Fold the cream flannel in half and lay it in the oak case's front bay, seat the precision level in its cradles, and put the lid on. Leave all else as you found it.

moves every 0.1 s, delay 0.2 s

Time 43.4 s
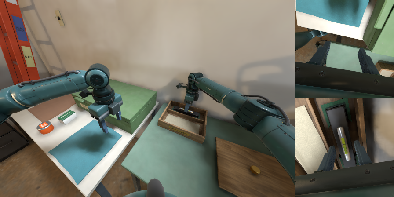C534 R562606375501600500549500587044e578551302 L460582318500600500548500588065e390541294

R515479467
R521491457499499500500
R522498452
R522502450
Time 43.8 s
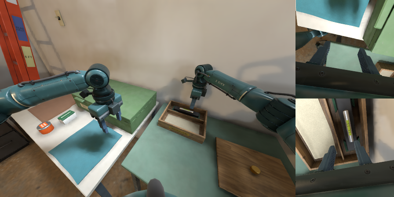C534 R566594365501600500549499587044e590547297 L460582318500600500548500588065e390541294

R523501448
R524502449500499501500
R524503451
R524505451
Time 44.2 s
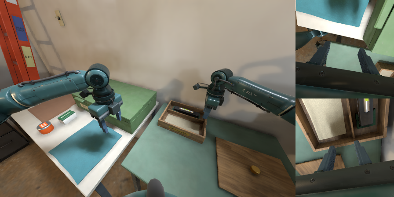C534 R576594345501600500548499588044e610549282 L460582318500600500548500588065e390541294

R524504450
R523502450499499500500
R524502449
R525502450
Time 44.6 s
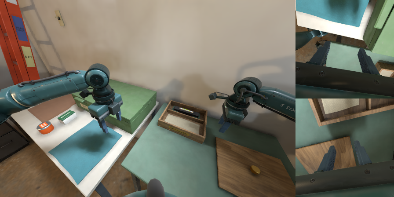C534 R586595324501600501547499588044e624549263 L460582318500600500548500588065e390541294

R525503451
R524504452499499500500
R521507454
R517514464
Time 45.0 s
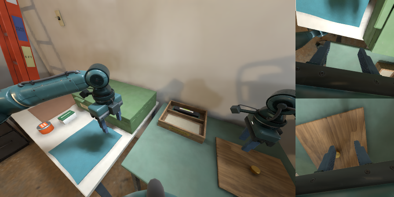C534 R596596303501600501546499589044e631545240 L460582318500600500548500588065e390541294

R512521475
R506520487
R502514496
R500507500
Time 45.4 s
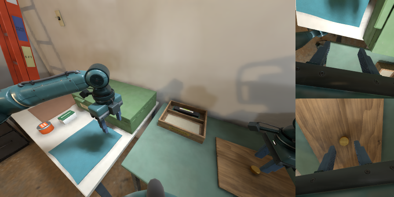C534 R603603290501600500546500589044e632540222 L460582318500600500548500588065e390541294

hold
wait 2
R501503500
R501507500
R501512500
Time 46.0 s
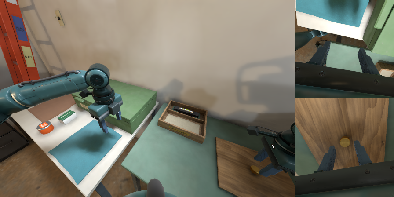C534 R603605289501600500546500589044e632540221 L460582318500600500548500588065e390541294

R501516500
R501518500
R500517500
R499512500
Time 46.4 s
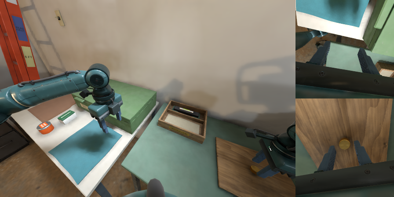C534 R604610289501600500546500589044e632540222 L460582318500600500548500588065e390541294

R499507499
R500503500
hold
hold
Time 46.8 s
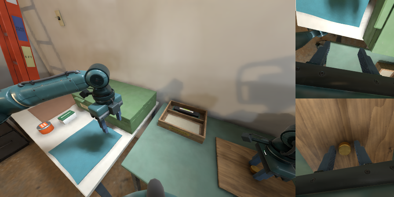C534 R603615289501600500546500589044e632541223 L460582318500600500548500588065e390541294

hold
R500500500500500500460
R500500500500500500460
R500500500500500500460
R500500500500500500466
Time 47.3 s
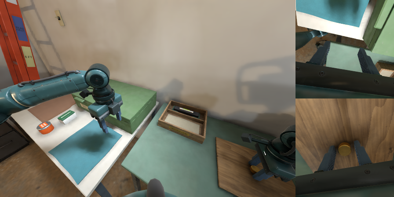C534 R603616289501600500546500589039e632541223 L460582318500600500548500588065e390541294

hold
hold
R500497500
R500492500
R500481501
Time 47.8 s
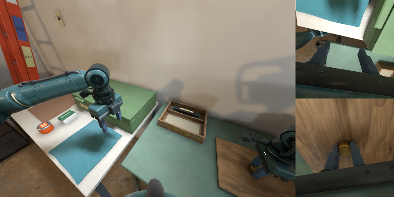C534 R603616289501600500546500589026e632541223 L460582318500600500548500588065e390541294

R500469501
R497461504
R493459511
R485470521
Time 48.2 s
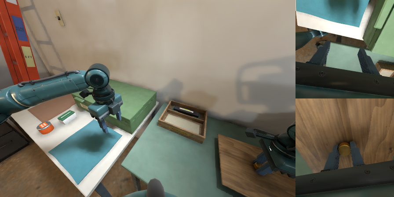C534 R603607289501600500545500589025e632540222 L460582318500600500548500588065e390541294

R478485532
R473496538
R471499540e494514552
R471499540501501500500e490511550
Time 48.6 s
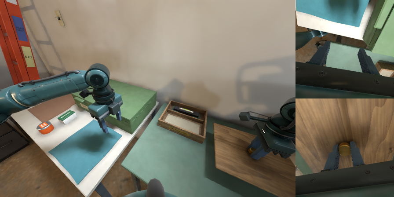C534 R596597299501600499546500589025e632543231 L460582318500600500548500588065e390541294

R472499539e487509547
R472500538e484509545
R474499538e481506544
R473498539
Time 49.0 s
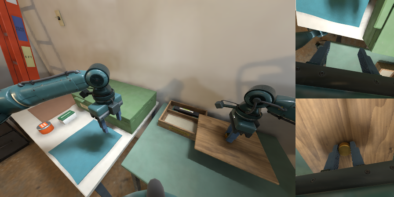C534 R584597316501600500547500589025e628549253 L460582318500600500548500588065e390541294

R473497540500501500500
R471497540
R471498540
R472498540501500500500
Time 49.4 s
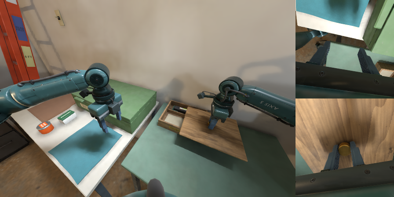C534 R573597333501600499547501588025e619551271 L460582318500600500548500588065e390541294

R472498540501501500500
R473499537
R476502535
R481504529
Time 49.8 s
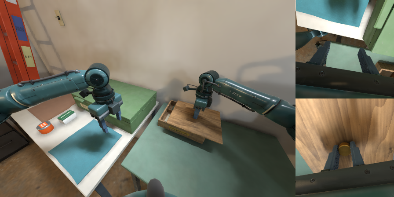C534 R561597349501600499548501588025e605551287 L460582318500600500548500588065e390541294

R487505520
R494502510
hold
hold
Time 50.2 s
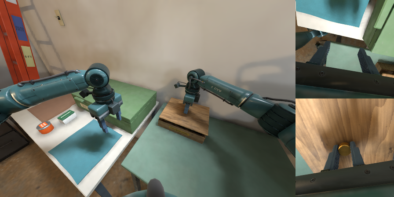C534 R554599360501600499548500588025e592551296 L460582318500600500548500588065e391541294

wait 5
R501500500
R501503500
R501505500
R500506500
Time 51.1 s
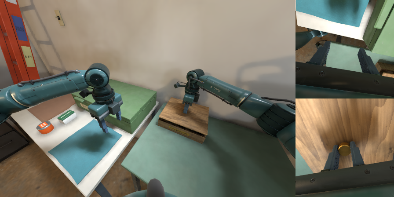C534 R554599360501600500548500588025e591551296 L460582318500600500548500588065e390541294

R500506500
R500506499
R500505499
R500503500
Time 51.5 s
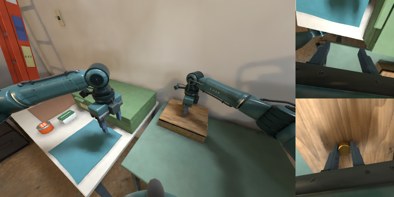C534 R554602360501600500548500588025e592552296 L460582318500600500548500588065e390541294

R501503500
R500503500
hold
hold
R501504500500500500539
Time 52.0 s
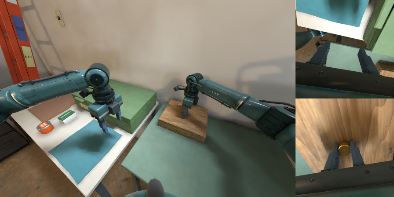C534 R554604360501600500548500588025e592553296 L460582318500600500548500588065e391541294

R501503500
hold
R500498500
hold
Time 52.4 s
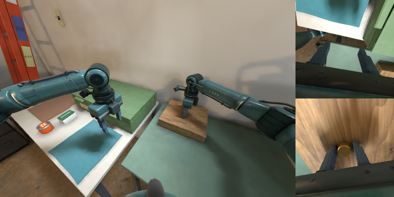C534 R554604360501600500548500588043e592553296 L460582318500600500548500588065e390541294

R500498500
R500496500
R499491500
R499483500
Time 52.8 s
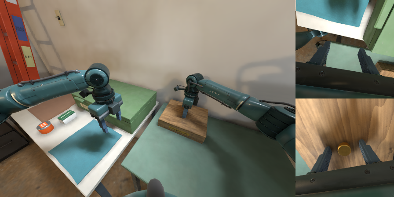C534 R554604360501600500548500588064e592553296 L460582318500600500548500588065e390541294

R499474499
R499468494
R500465486
R500472473
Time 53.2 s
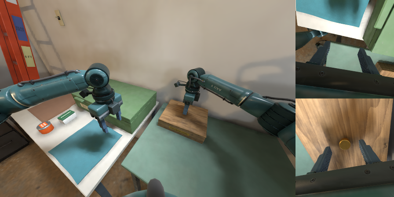C534 R554595360501600500548500588064e592550296 L460582318500600500548500588065e390541294

R499478461
R497484451e529489480
R495487447e529487478
R495490450
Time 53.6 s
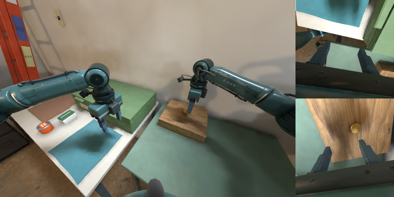C534 R553584347501600500548499588064e599546292 L460582318500600500548500588065e390541294

R496492456e518495484
R497495468e513492487
R498497479e508491491 Le500497500
R499500491e505495495
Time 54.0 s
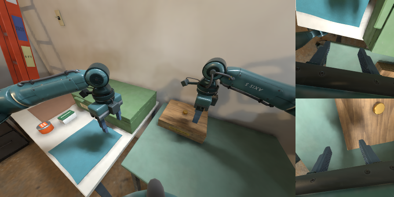C534 R552580328501600501548499588064e609542284 L460582318500600500548500588065e390541294

R499500497
hold
hold
hold
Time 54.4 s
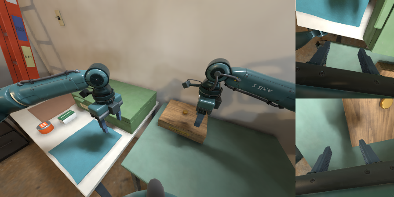C534 R551579324501600500548500588064e611540282 L460582318500600500548500588065e390540294

hold
hold
hold
hold
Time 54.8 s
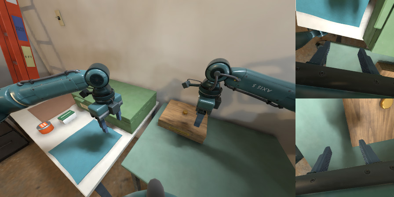C534 R551579324501600500548500588064e611540282 L460582318500600500548500588065e390540294

hold
hold
hold
hold
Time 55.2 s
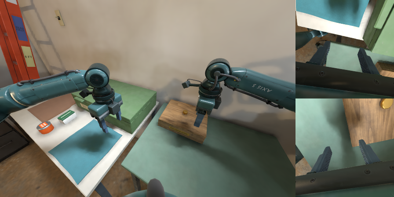C534 R551579324501600500548500588064e611540282 L460582318500600500548500588065e390540294

done
